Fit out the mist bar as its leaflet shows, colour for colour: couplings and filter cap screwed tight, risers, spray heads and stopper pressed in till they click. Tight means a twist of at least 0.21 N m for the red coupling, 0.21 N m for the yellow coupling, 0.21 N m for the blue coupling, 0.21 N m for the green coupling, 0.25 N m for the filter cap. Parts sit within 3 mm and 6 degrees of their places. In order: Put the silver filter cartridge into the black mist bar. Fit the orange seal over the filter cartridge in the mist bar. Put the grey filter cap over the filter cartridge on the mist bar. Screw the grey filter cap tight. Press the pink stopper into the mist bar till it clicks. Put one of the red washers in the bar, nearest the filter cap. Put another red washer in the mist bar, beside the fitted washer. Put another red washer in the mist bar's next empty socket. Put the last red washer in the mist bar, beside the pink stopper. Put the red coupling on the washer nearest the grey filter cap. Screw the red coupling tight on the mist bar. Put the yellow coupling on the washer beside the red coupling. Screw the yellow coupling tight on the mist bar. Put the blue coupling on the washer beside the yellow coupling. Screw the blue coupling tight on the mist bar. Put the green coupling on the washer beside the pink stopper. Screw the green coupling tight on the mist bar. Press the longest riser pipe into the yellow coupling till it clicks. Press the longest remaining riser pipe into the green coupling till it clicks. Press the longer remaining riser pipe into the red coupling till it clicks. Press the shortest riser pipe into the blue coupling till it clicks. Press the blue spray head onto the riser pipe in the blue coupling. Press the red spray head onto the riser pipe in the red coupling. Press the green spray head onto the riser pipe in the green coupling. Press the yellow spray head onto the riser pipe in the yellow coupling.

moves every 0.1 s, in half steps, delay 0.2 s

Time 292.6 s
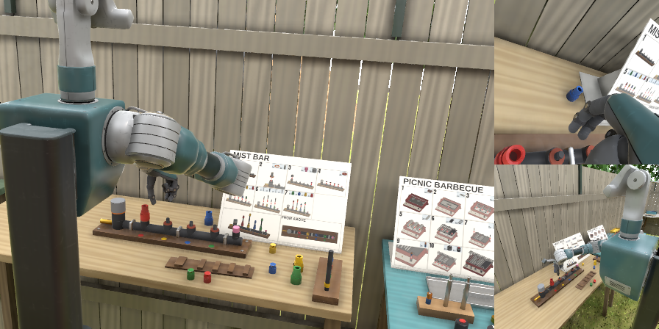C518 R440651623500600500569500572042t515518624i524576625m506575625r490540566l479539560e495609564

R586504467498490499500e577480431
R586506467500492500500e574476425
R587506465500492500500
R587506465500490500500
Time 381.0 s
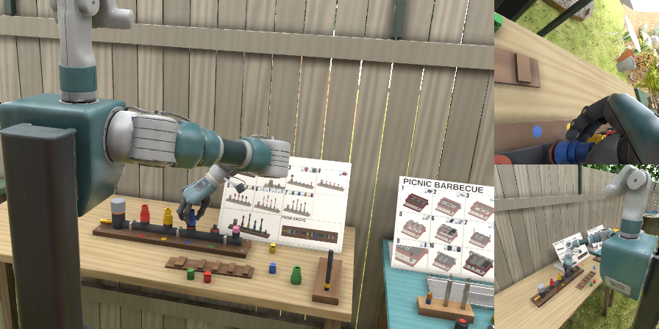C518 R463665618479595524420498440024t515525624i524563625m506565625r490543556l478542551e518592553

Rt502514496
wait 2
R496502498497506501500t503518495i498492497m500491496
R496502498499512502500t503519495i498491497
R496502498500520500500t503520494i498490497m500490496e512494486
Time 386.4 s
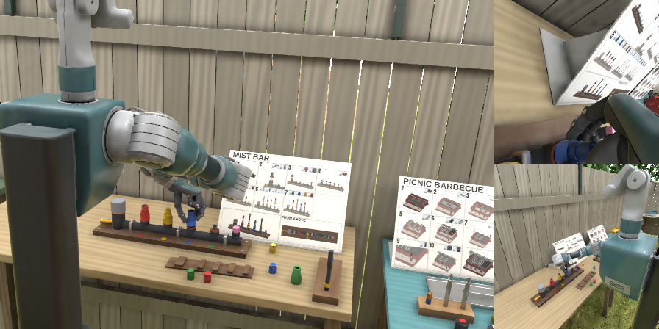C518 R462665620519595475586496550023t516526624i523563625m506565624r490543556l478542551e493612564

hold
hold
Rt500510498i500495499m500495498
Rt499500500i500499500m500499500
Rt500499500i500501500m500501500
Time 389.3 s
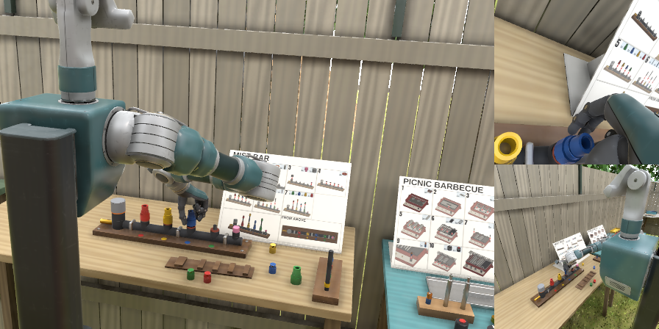C518 R463665619500600500565500576038t515520624i524573625m507574625r490540566l478539559e512607552

R498500499500400500500e551452452
R499498497500396500500e544448462
R498498499499402502500e533444479
R498498499501416503500e520442496
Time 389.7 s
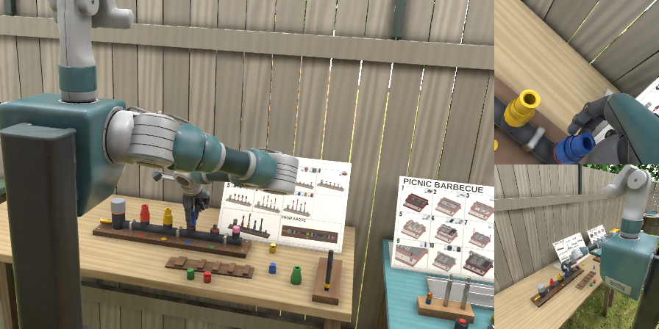C518 R463665619501600499504500600038t515520624i524573625m507574625r490540566l478539559e522598543

R497498501501428503500e508442511
R498498499500434500500e502450519
R500498500500440500500
R500498500500444500500
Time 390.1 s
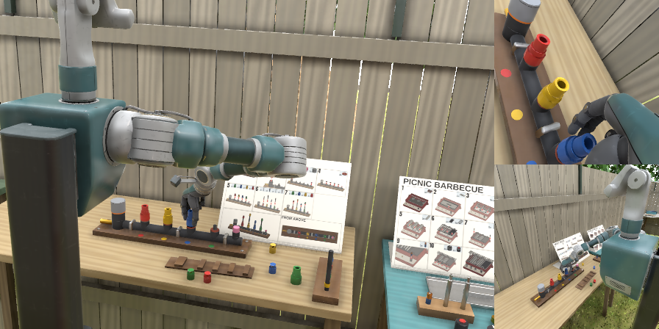C518 R462665618500600500448500585038t515520624i524573625m507574625r490540566l478539559e527587541

R499498502500444500500
R496500498500436500500e486520515
R495498497499428502500e480528521
R495498497501420503500e473530531
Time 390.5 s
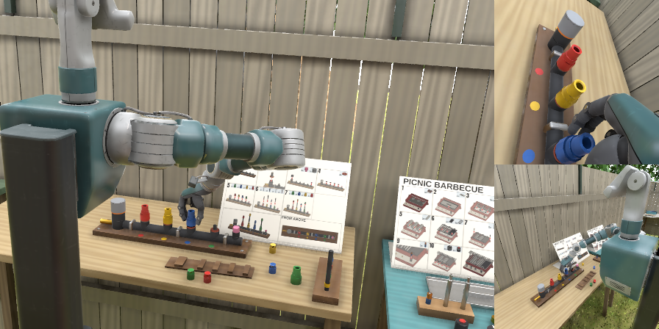C518 R463665619501600500418501557038t515520624i524573625m507574625r490540566l478539559e526583545

R496500498500410500500e461530547
R496498498500400500500e447522561
R496498498500396500500e435516570
R496498498500396500500e427508573
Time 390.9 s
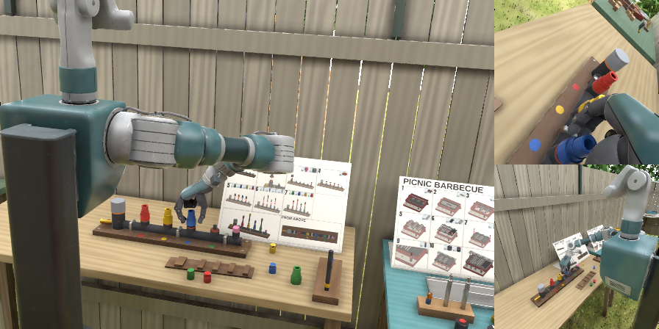C518 R463665619500600500400500501038t515520624i524573625m507574625r490540566l478539559e520588551

R498498499501396498500e422502570
R498498499501396498500e419498567
R499500497499394497500e421496559
R499500497500400496500e428494549
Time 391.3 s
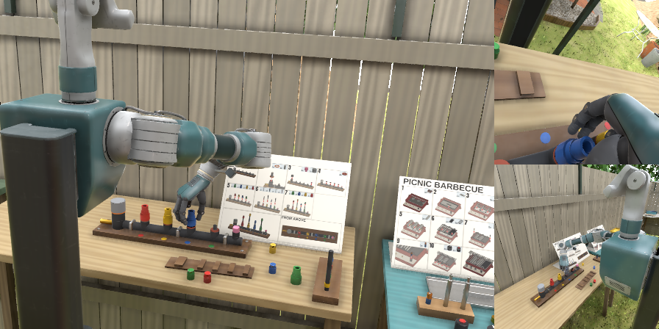C518 R463665619499600500425499433038t515520624i524573625m507574625r490540566l478539559e507590565

R501498498500422496500e447492534
R500498500501446498500
R501500498501472498500
hold
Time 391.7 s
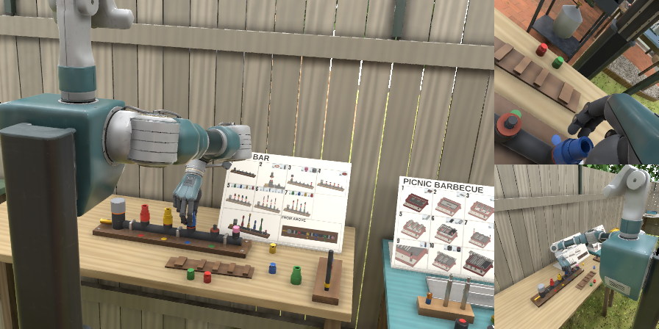C518 R462665619499600500478500402038t515520624i524573625m507574625r490540566l478539559e494589574

hold
hold
Rt500503500i500497500m500497500
Rt500505500i500495500m500496500
Rm500496500
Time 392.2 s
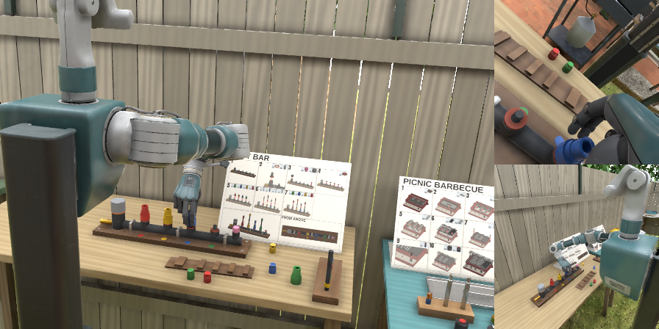C518 R463665619499600500486500401038t515520624i524573625m507574625r490540566l478539559e492588575

Rt500504500i500495500m500496500
Rt500499500i500495500m500496500
Ri500495500m500496500
Ri500495500m500496500
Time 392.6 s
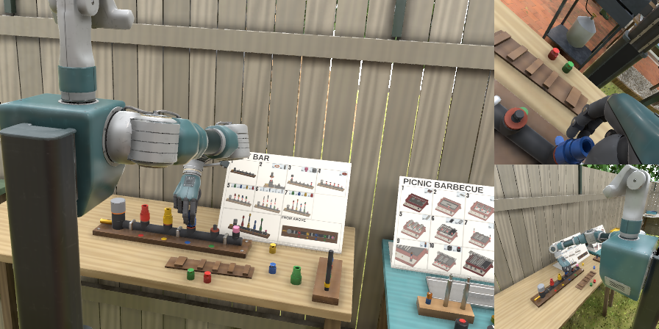C518 R463665619499600500486500401028t515524624i524567625m506569625r490540566l478539559e492588575

Ri499500500m500496500
Rt500506499i499497499m500498499
Rt501516496i498493497m499494497r500501498l501500498
Rt502523494i498489497m499491496r500500497
Rt501517496i499491497m500492497l501501497
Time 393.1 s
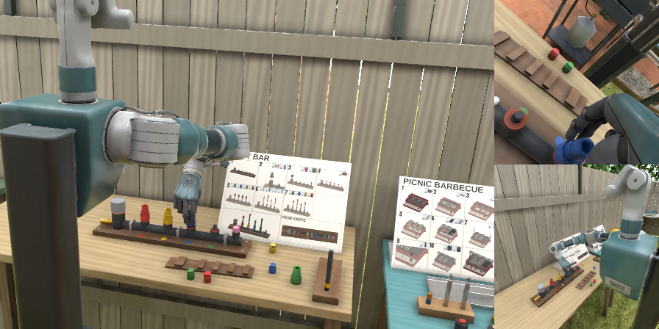C518 R463665619499600500486500401027t515523624i524564626m507565625r490540566l478539559e492588575

Rt501517496i499490497r500500497
Rm500492497r500500497l500500498
Rl500500498
Rr500500497l500500498
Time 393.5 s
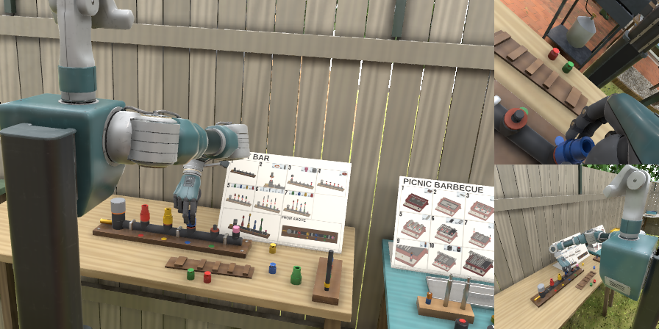C518 R463665619500600500486500401024t515525624i524563625m506565625r490540562l479540556e492588575

hold
Rr500501497l500501498
R496498498500506500500
R496498498500512500500
R496498498500520500500t502518495r500501498l500501498
R496498498501528498500
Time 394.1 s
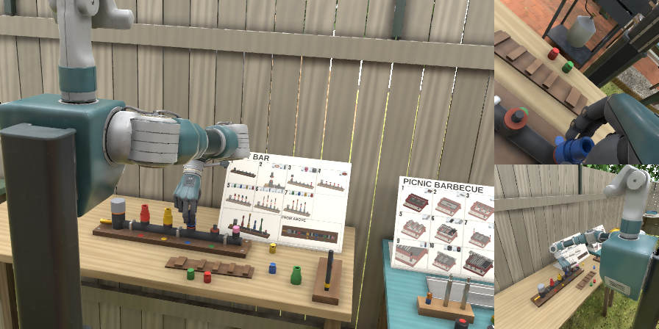C518 R463665619500600500485500401023t515525624i524563625m506565625r490541558l478541553e492589575

R496500498500534500500t502519495i498490497r500501499
R496500498500538500500m500491497r500502499
R496498498500538500500i498489497e520502488
R497498496500540500500t502520495e522500487
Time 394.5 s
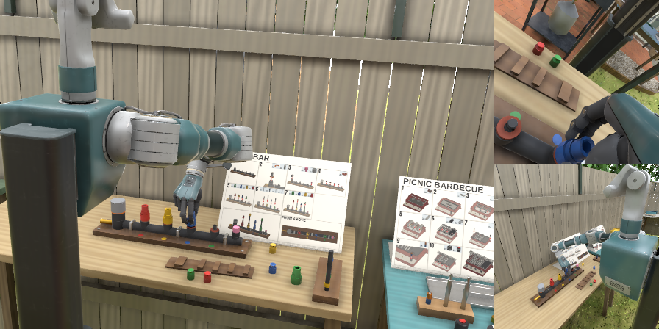C518 R463665619500600500467500406023t515525624i524563625m506565625r490542556l478542551e495590573

R496500498500540500500t503521494e524502483
R496500498500540500500e525504481
R497498496500540500500i498489496e526504480
R497500496500540500500t503523493i498488496m499490496
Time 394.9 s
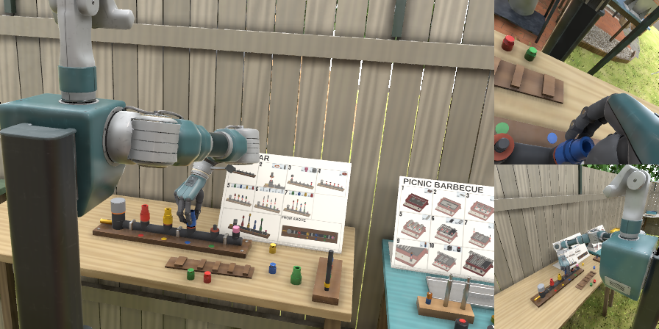C518 R463665619500600500441500419023t515526624i524563625m506565625r490543556l478542551e500590570

R496500498502538501500
R496498498502538501500t503524493
R496498498500540500500t503524492i497488496m500490496
R496500498500540500500
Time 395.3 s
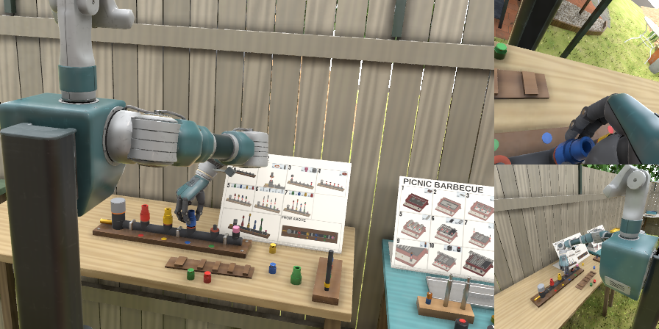C518 R462665619500600500421500439023t515526624i524563625m506564625r490543556l478542551e506590566

R496500498500540500500e528496476
R496498498500538500500
R496498498500538500500
R496498498502540501500
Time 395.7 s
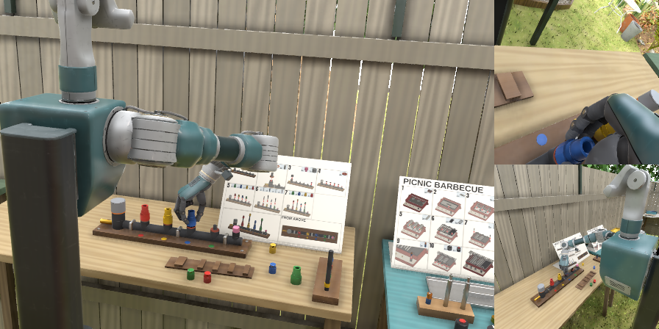C518 R462665619500600500407500463023t515526624i524563625m506565625r490543556l478542551e512591560

R496498498503540499500
R496498498500540500500
R496498498500540500500
R496498498500540500500e518488478
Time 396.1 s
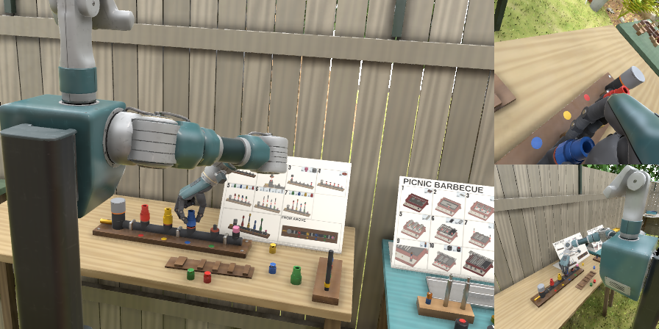C518 R462665619500600500400500491023t515526624i523563625m506565625r490543556l478542551e517590555

R496498498501538498500e517486479
R496498498500538500500e516488481
R496498498502540501500e516488481
R498498499502540501500
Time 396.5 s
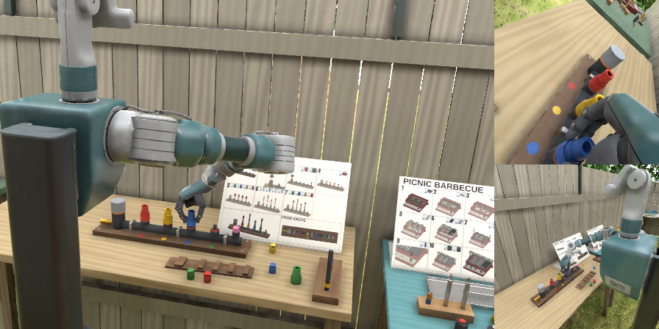C518 R462665619500600500402500519023t514526624i523563625m506565625r490543556l478542551e521588550

R498498499501540498500
R496498498501540498500
R496498498500540500500
R498498499500540500500
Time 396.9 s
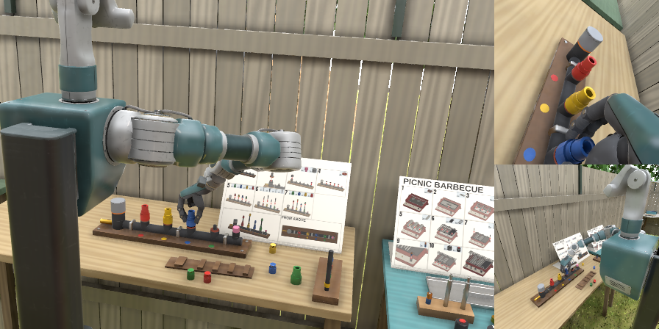C518 R462665619500600500411500546023t514526624i523563625m506565625r490543556l478542551e524585547

R498498499500538500500
R496498498500540500500
R496498498500540500500
R496498498500540500500
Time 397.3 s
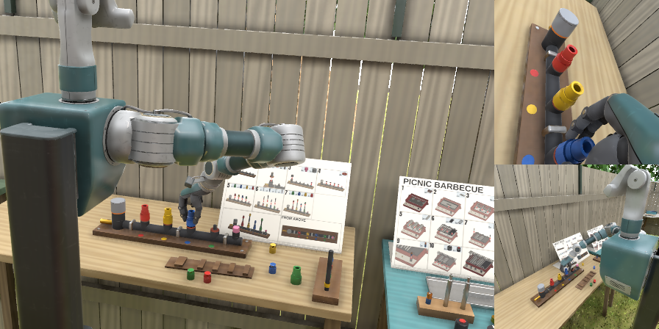C518 R462665619500600500427500569023t514526624i523563625m506565625r490543556l478542551e525581546

R496498498500540500500e502520492
R496498498500540500500
R498498499500540500500
R498498499500542500500
